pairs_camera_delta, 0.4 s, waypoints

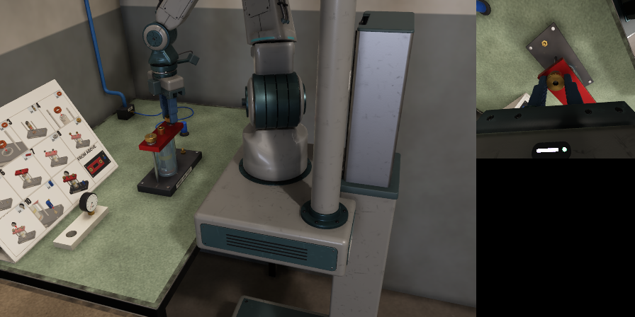R -187 -116 1213, 3 86 50, 63 38 -68, 27. Base. Camera 671, -5 -86 -50

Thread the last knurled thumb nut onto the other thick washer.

position x=+0 y=+0 z=+1 rotation rx=+0.2 ry=+3.9 rz=+2.3 grip=-6 | base forward=+0 left=+0 turn_left=+0.0
